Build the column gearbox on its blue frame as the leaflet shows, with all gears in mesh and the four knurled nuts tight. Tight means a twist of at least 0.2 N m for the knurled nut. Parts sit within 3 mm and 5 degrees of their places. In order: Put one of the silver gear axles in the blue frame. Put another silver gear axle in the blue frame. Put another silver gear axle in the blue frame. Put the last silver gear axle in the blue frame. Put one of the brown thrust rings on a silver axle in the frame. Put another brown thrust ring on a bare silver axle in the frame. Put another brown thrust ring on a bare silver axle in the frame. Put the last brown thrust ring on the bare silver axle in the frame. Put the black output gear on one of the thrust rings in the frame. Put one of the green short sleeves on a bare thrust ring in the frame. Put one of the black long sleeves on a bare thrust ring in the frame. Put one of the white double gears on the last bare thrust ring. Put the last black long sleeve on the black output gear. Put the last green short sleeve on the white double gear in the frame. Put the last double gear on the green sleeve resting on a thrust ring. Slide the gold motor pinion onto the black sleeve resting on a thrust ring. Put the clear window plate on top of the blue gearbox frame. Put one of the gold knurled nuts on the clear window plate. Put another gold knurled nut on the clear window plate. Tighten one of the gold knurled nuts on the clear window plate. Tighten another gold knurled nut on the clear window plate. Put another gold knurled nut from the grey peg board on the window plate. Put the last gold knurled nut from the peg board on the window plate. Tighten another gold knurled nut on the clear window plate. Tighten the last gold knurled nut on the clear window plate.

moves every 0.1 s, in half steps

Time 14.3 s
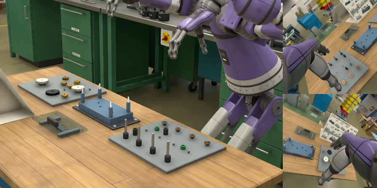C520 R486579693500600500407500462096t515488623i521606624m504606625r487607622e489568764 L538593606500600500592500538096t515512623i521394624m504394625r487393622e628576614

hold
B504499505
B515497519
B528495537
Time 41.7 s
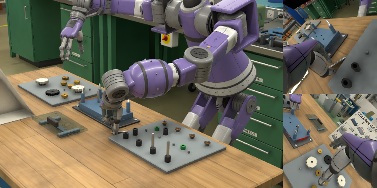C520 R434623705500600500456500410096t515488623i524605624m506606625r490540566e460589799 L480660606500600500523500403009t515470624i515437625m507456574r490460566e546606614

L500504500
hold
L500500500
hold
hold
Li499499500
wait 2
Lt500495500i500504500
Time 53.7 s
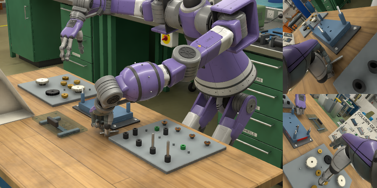C520 R434623705500600500456500410096t515488623i524605624m506606625r490540566e460589799 L471665606500600500535500406000t517464606i519446607m506457572r490460563e536606621

Lm500500497
Li500504498m500500497r500500497
L500500500
Lm500500497r500499497
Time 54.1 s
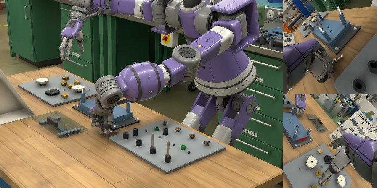C520 R434623705500600500456500410096t515488623i524605624m506606625r490540566e460589799 L471665606500600500535500406000t518464606i519446608m507456568r490460560e536606621

L500498500
L500492500
L500488500i501505498m500500497r500499498
L500484500
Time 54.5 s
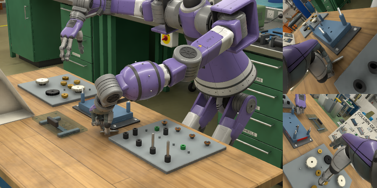C520 R434623705500600500456500410096t515488623i524605624m506606625r490540566e460589799 L471663606500600500535500406000t518464606i519446608m507456565r490458557e537606620

L500482500
L500480500t500495498m500499499r500499499
L500482500
L500484500
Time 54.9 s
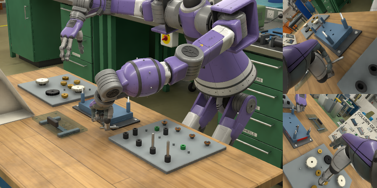C520 R434623705500600500456500410096t515488623i524605624m506606625r490540566e460589799 L471660606500600500535500406000t518464606i519447608m507456563r490457556e538605619

L500486500
hold
hold
hold
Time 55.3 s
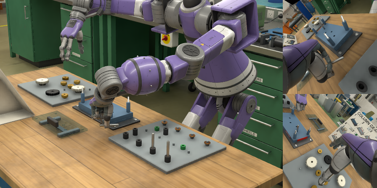C520 R434623705500600500456500410096t515488623i524605624m506606625r490540566e460589799 L471658606500600500535500406000t517463606i519447608m507455563r490457555e539604618

L500496502
L500490500
L500482500
L500476500
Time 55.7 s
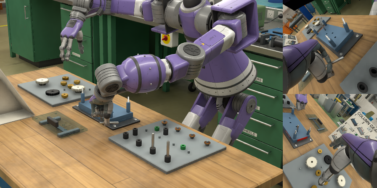C520 R434623705500600500456500410096t515488623i524605624m506606625r490540566e460589799 L471655606500600500535500406000t517463606i519447608m507455563r490457555e539603618

L500466500
L500458500
L500456500
L502456500
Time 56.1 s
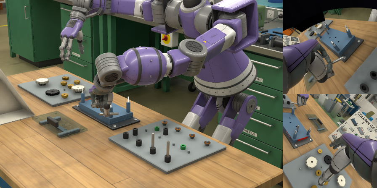C520 R434623705500600500456500410096t515488623i524605624m506606625r490540566e460589799 L471646606500600500535500406000t517463606i519447608m507455563r490457555e540600616

L500454500
L500456500
L500454500
L500454500
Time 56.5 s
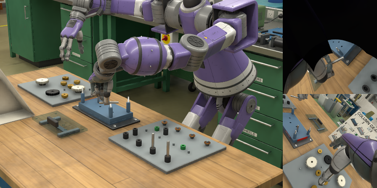C520 R434623705500600500456500410096t515488623i524605624m506606625r490540566e460589799 L471636606500600500535500406000t517463606i519447608m507455563r490457555e540596615

L500456500
L500458500
L500464500502498498500
L500470502t501496498i501505496
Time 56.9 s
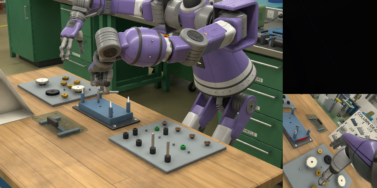C520 R434623705500600500456500410096t515488623i524605624m506606625r490540566e460589799 L472628606500600501536500407000t517463606i519447608m507455563r490457555e539591616

L500476504502494496500
L499476506503490492500e500480504
L499480508505484487500
L497480510508478483500
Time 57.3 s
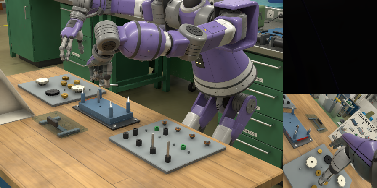C520 R434623705500600500456500410096t515488623i524605624m506606625r490540566e460589799 L472623608507600504544500410000t518464606i519447608m507455563r490457555e538588616

L499484512510472479500
L500486514512470479500
L500488516512470481500
L500490518514470480500
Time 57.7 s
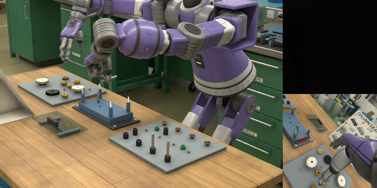C520 R434623705500600500456500410096t515488623i524605624m506606625r490540566e460589799 L472620611520597515563499422000t518464606i519447608m507455563r490457555e537587617

L500492518516470482500
L500492520518468482500
L502496518518470482500
L502498518518470484500
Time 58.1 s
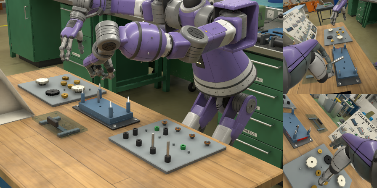C520 R434623705500600500456500410096t515488623i524605624m506606625r490540566e460589799 L472619616528590533579498438000t518464606i519447608m507455563r490457555e539589615

L502498520519470486500
L504498520521470486500
L504498520523468485500e536520480
L504500518523468487500
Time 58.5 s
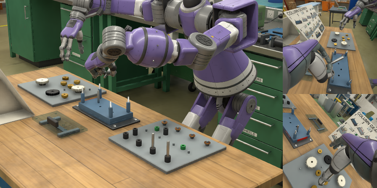C520 R434623705500600500456500410096t515488623i524605624m506606625r490540566e460589799 L473618621527581552591497458000t518464606i519447608m507455563r490457555e546594612

L504500518523470489500
L504502520523470491500
L504502520523470493500
L506502519523470493500
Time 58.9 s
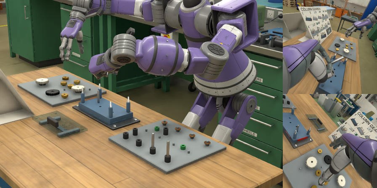C520 R434623705500600500456500410096t515488623i524605624m506606625r490540566e460589799 L474618626518569570598496478000t518464606i519447608m507455563r490457555e555600608

L506502519523470493500
L506504519526468495500
L506504521526468497500
L508504521526470499500
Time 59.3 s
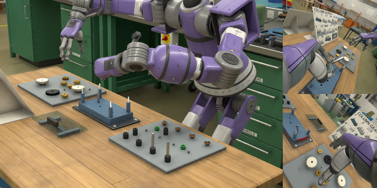C520 R434623705500600500456500410096t515488623i524605624m506606625r490540566e460589799 L474618631502555584600495501000t518464606i519447608m507455563r490457555e566607606

L508502521524470501500
L506504521524470501500e558518496
L506504521525470503500
L509504523526470503500
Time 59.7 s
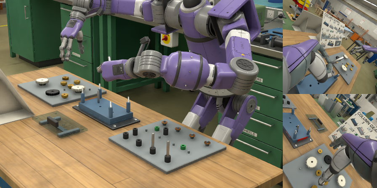C520 R434623705500600500456500410096t515488623i524605624m506606625r490540566e460589799 L475618636482539590597494522000t518464606i519447608m507455563r490457555e579612605

L509504523525470505500
L507504523525470507500
L507504523525470507500
L507506523523468510500
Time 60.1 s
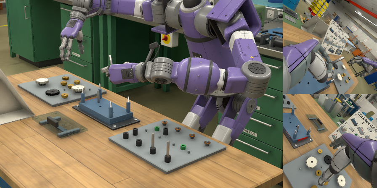C520 R434623705500600500456500410096t515488623i524605624m506606625r490540566e460589799 L476618641460521589590493542000t518464606i519447608m507455563r490457555e590615606

L507506525521468510500
L507504527521472512500e523460489
L505498526517480510500e502430480
L504500516511484507500
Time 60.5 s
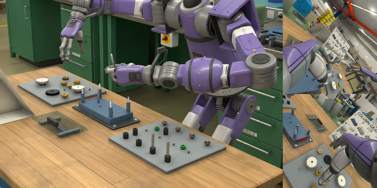C520 R434623705500600500456500410096t515488623i524605624m506606625r490540566e460589799 L476618646444507583582493556000t518464606i519447608m507455563r490457555e595607604

L503500512509488505500
L503504508506488503500
L503504510504492504500
L501502508502496502500t500497499
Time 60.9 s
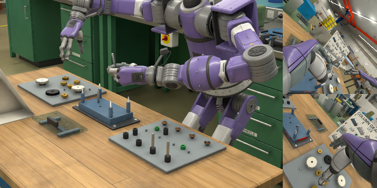C520 R434623705500600500456500410096t515488623i524605624m506606625r490540566e460589799 L477618648437501578578493562000t518464606i519447608m507455563r490457555e593600602

L500502504502498500500
hold
hold
L500500500
Ri499500500m500498500
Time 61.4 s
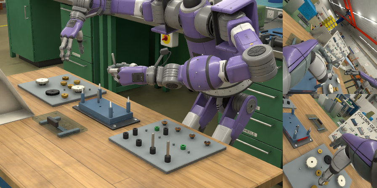C520 R434623705500600500456500410096t515488623i524605624m506606625r490540566e460589799 L477618648437500577577492563000t518464606i519447608m507455563r490457555e593600602

Ri497501500m499481499
Ri494500500m499456485
Ri493500500m500444462
Ri494500500m501457456
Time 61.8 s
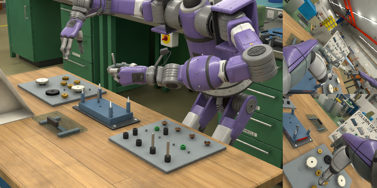C520 R434623705500600500456500410082t515488623i518606624m505563611r490540566e460589799 L477618648437500577577492563000t518464606i519447608m507455563r490457555e593600602

Rm501481467
Rm501495486
Rm500499493
Rm500500495
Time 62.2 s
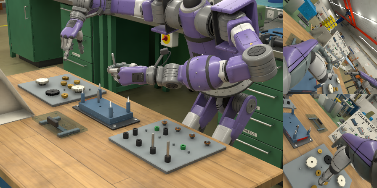C520 R434623705500600500456500410072t515488623i515605624m506544578r490540566e460589799 L477618648437500577577492563000t518464606i519447608m507455563r490457555e593600602

R500496500t500504501i500490502
R500488500t500510502i500484502
R502474498t500511501i500483501
R504454496t500513500i500488500
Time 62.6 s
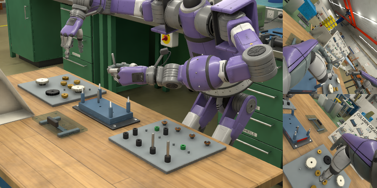C520 R434620705500600500456500410056t515496625i515591626m506544574r490540566e460588798 L477618648437500577577492563000t518464606i519447608m507455563r490457555e593600602

R507434489t500510500i500489500
R516416478t500511500i500488500
R528414463498500500500t500512500i500488500
R540424445t500511500i500488500
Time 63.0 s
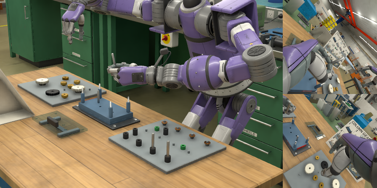C520 R438604701500600499456499410036t515509625i515577625m506544574r490540566e456586791 L477618649437500577577492563000t518464606i519447608m507455563r490457555e593600602

R551444430t500510500i500489500e466474425
R560464419t500509500i500495500e471472419 Le500492498
R567478412498500502500t500510500i500496500
R567492412t500504500i500497500
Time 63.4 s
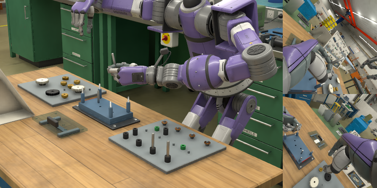C520 R450595684499600499456498410020t515521625i515568626m506544574r490540566e449580773 L477618648437500577577492563000t518464606i519447608m507455563r490457555e592599602

R567502412498500500500t501512497i502484496m500500499r500500498
R567500410t500502500i500499500m500500501r500501500
R568502408t500509498i500493498m501500500e499480398
R567506410498500502500t501518495i502486495m500500498r500500498e505480403
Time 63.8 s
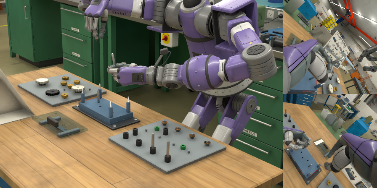C520 R464595665499600498456498410009t516528624i516561625m506544574r490541566e447577751 L477618649437500577577492563000t518464606i519447608m507455563r490457555e592599602

R560508421496498502500t499500501i499505501m500500501r500499500e511488414
R549514436m500500501e512496430
R537518452t499489503r500500502
R521518472i499505501
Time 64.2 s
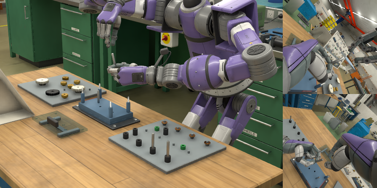C520 R475598650498600497457497410010t515530624i515565625m507544574r490540566e450575736 L477618648437500577577492563000t518464606i519447608m507455563r490457555e592599602

R509516487
R502508498
hold
hold
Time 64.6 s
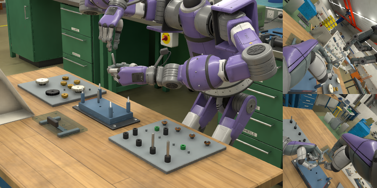C520 R476600649498600497457496410012t515528624i515566626m507544574r490540566e450576734 L477618648437500577577492563000t518464606i519447608m507455563r490457555e592599602

hold
R500502500495500494500
R498506500493502487500
R496508502487502477500
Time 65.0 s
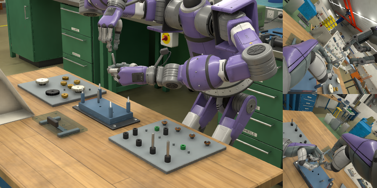C520 R476601648505600493456496410012t515528624i515566626m507544574r490540566e449578735 L477618648437500577577492563000t518464606i519447608m507455563r490457555e592599602

R494512503485500471500
R496512502487500477500
R498514500493500487500
R502522500495500494500
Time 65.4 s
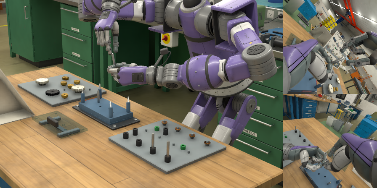C520 R476604648519597485455495411012t515528624i515566626m507544574r490540566e447585741 L477618648437500577577492563000t518464606i519447608m507455563r490457555e592599602

R502532500
R502532500
R500526498
R500514500
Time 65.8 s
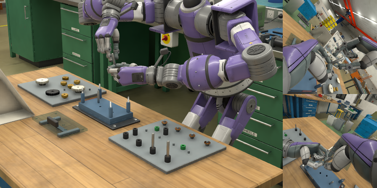C520 R476610648519597484455494411012t515528624i515566626m507544574r490540566e447589742 L477618648437500577577492563000t518464606i519447608m507455563r490457555e592599602

R500504500
hold
Rt500503500i500497500
Rt500505500i500494500
Rt500505500i501494500
Rt500505500i501494500
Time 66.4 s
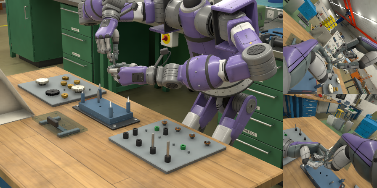C520 R476610648519597484455494411006t515532624i515561626m507544574r490540566e447589743 L477618648437500577577492563000t518464606i519447608m507455563r490457555e592599602

Rt500504500i501494500
Rt500504500i501494500
Rt500504500i501494500
Rt500501500
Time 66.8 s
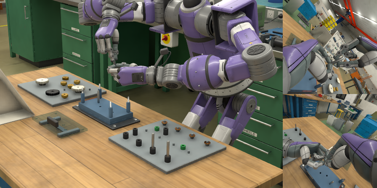C520 R476610648519597484455494411000t515535625i516556626m507544574r490540566e447589743 L477618648437500577577492563000t518464606i519447608m507455563r490457555e592599602

Rt500505498i500494497m500500499r500500499
Rt501508497i501492496m500500497r500500497
hold
Rt501510497i501491497m500500497r500500497
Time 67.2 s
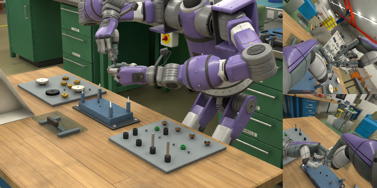C520 R476610648519597484455494411000t515536624i516554625m507544572r490540564e447589743 L477618648437500577577492563000t518464606i519447608m507455563r490457555e592599602

R500500500m500500497r500500497
Rm500500497
Ri502490497m500500497r500500497
Rt501510498m500500497r500501497
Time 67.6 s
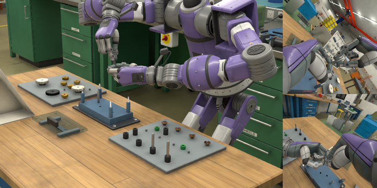C520 R476610648519597484455494411000t515536624i516554626m507544569r490540561e447589743 L477618648437500577577492563000t518464606i519447608m507455563r490457555e592599602

Rm500500497
Rm500500497r500501497 Lt500497499
Lt500499500i500502499
Ri501489496m500500497r500501498 Lt500501500i500499500
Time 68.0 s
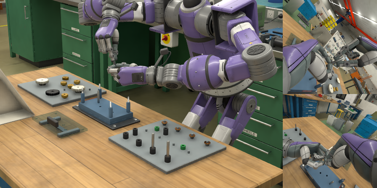C520 R476610648519597484455494411000t515537625i517554626m507544565r490542557e447589743 L477618648437500577577492563000t518464606i519447608m507455563r490457555e592599602

Lt500502500
Lt500502500i500498500
Lt500503500i500497500
Lt500506501i499493500m500500502r500501502
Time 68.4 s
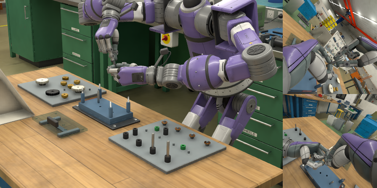C520 R476610648519597484455494411000t515537625i516554626m507544563r490542556e447589743 L477618648437500577577492563001t518466606i519445608m507455563r490457555e592599602

Lt499510500i498487500m500501506r500501505
Lt499510501i498487500r500502508
Lt499506501m500500506r500502507
Lt500502500m500500506r500501505
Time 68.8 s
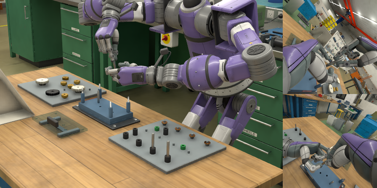C520 R476610648519597484455494411000t515536625i516554626m507544563r490542556e447589743 L477618648437500577577492563018t517477607i517431608m507456569r490459563e592599602

hold
Lr500500502
L503500494
Rt503510497i502490497m500501500r500501499 L511500487m500500501
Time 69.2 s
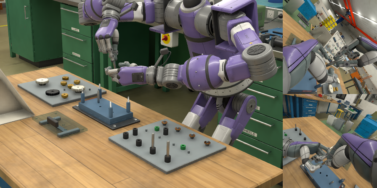C520 R476610648519597484455494411000t515536625i516554626m507544563r490542556e447589743 L477618648437500578577492563019t517477607i517430608m507456573r490460565e593599602

L518500480
L523500473
L525500469
L525500469
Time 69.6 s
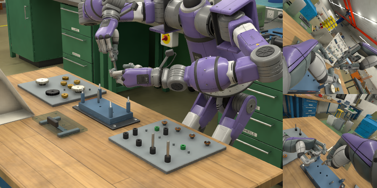C520 R476610648519597484455494411000t516537625i517554626m507545563r490543555e447589743 L481618643437500577577492563019t517477607i517430608m507456574r490460566e600601603

L519500476
L514500484
hold
hold
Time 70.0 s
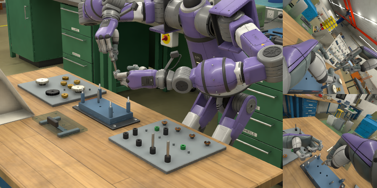C520 R476610648519597484455494411000t516537625i517554626m507545563r490543555e447589743 L485618639437500577577492563019t517477607i517430608m507456574r490460566e604601604

L500500500
hold
hold
L506498495496502496500
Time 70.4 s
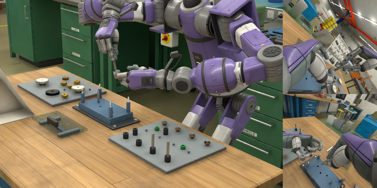C520 R476610648519597484455494411000t516537625i517554626m507545563r490543555e447589743 L485618639437500577577492563019t517477607i517430608m507456574r490460566e604601604

L511498489489504493500
L514496482485506490500
L516496480483508488500
L518496478480508486500
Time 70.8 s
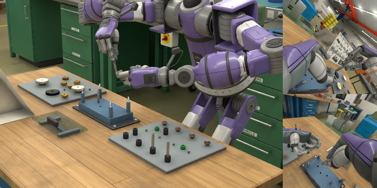C520 R476610648519597484455494411000t516537625i517554626m507545563r490543555e447589743 L488618636440512579579493561019t517477607i517430608m507456574r490460566e606593604

L520496478478508484500
Re500502500 L520496478476508485500e500424504
L518496478478510484500e499432506
Re500494502 L518496478478510486500e499440508
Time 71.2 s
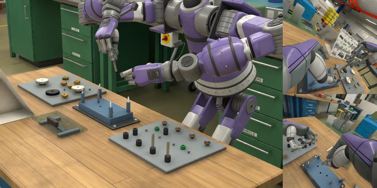C520 R476610648519597484455494411000t516537625i517554626m507545563r490543555e447589742 L492618631446528579581494558019t517477607i517430608m507456574r490460566e607577604

L518496478478508486500e507454509
L517498476476510486500e509476507
L514502478479508488500e504490504
Le502494502
